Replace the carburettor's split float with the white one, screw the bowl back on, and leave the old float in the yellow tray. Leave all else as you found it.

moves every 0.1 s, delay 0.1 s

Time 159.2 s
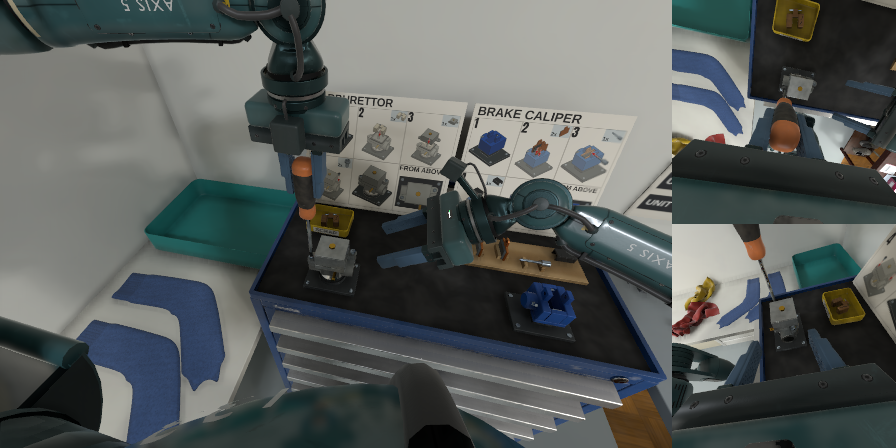C543 R521588327419556519523500597066e617561262 L491562330500600502588500453029e417509312 E515544

L499504500499561500500e497511503
L500504500499561500500e498510503
L500504501499561501500e499511504
L500504501499562501500e500511504
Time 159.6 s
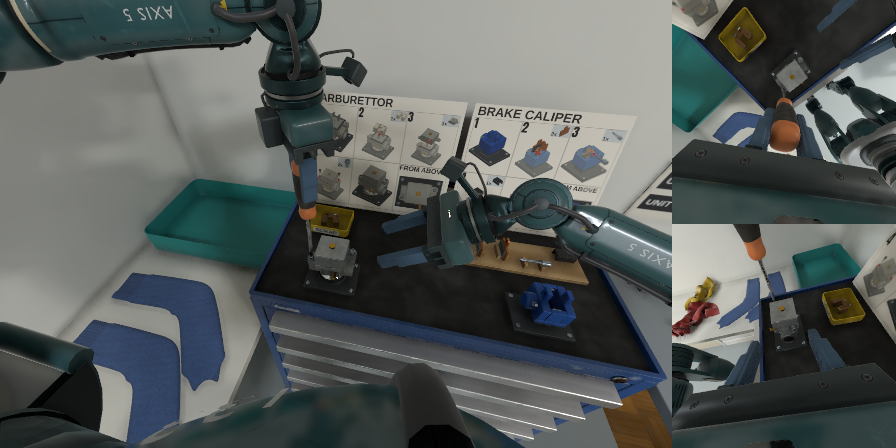C543 R521588327419556519523500597066e617561262 L490562330501600501520501402029e416513314 E515544

L500504501499562500500e500511504
L500503500499561500500e500511504
L500503500499561500500
L501503500499561501500
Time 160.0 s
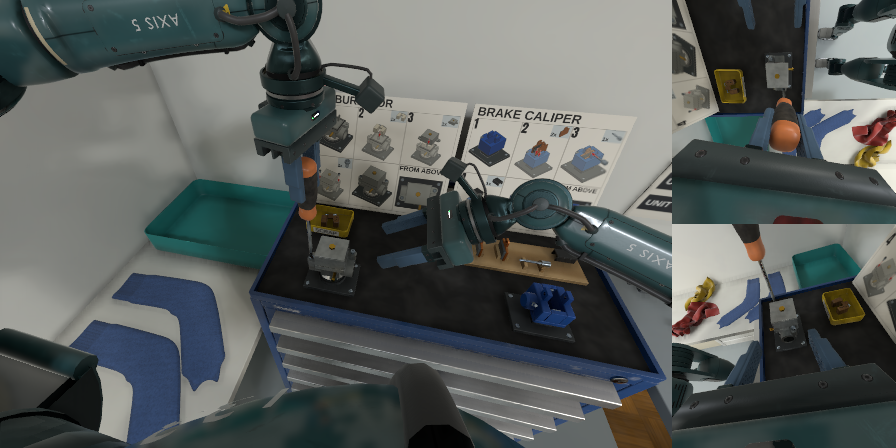C543 R521589327419556519523500597066e617561262 L490562330501600499436500424029e417517315 E515544

L501503500499561501500e502508503
L501503501499561500500
L500503500499561500500
L501503500499561500500e502508503
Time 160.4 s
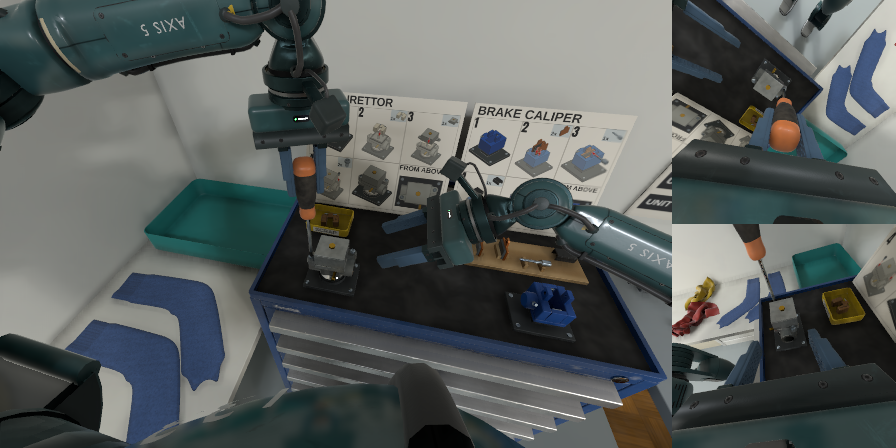C543 R521588327419556519523500597066e617561262 L491562330500600499400500502029e418520317 E515544

L501503500499561501500
L501503500499557501500
L501503500500537500500
L500503500
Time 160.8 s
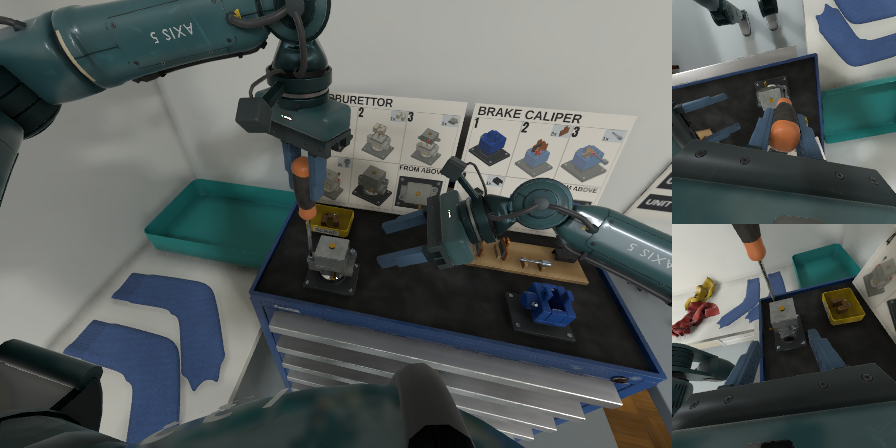C543 R521588327419556519523500597066e617561262 L491562330498600499428499569029e419522318 E515544

L500503500500503499500
hold
hold
L500499501
L500495501500497499500
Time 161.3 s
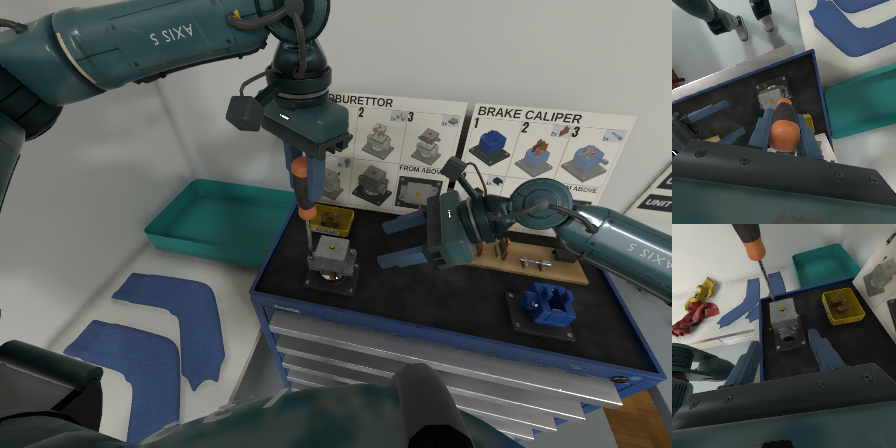C543 R521588327419556519523500597066e617561262 L491562330499600499429500570029e419522318 E515544

L500494500500476499500e500492498
L500497500500453499500e498490497
L500499500500443499500
L499500500500441499500
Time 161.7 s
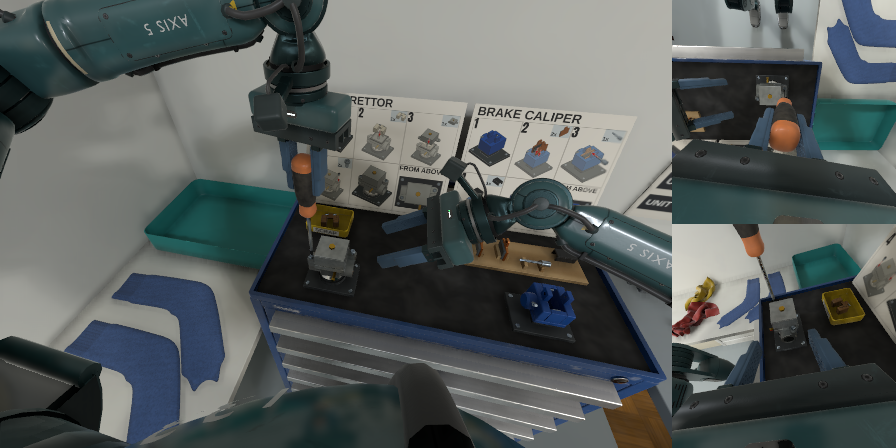C543 R521589327419556519523500597066e617561262 L491561330500600498402500521029e418520317 E515544

L499500500500440499500
L500500500500440499500e497491496
L500500500500440500500
L499500499500440500500
